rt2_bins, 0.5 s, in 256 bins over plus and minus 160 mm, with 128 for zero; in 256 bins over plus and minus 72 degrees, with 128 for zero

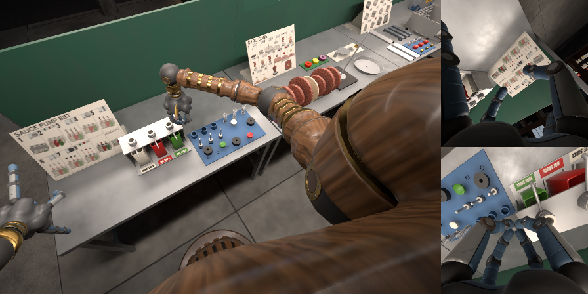R 746 -161 995, 0 0 -100, 93 36 0, 12, tips 0 -16 178, 16 0 178, 0 16 178, -15 0 178. L 570 440 1082, 75 2 -66, -3 100 0, 57, tips 0 39 179, 146 0 158, 0 -38 179, -145 0 158. Base. Camera 96 -30 1773, 45 -25 -86, -48 -88 0

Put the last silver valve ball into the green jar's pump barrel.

0 139 175 143 128 128 143 255 128 128 128 128 128 128 128 128 128 128 128 128 128 128 128 128 128 128 180 128 128 128 128 128 128 128 128 128 128 128 128 128 128 128
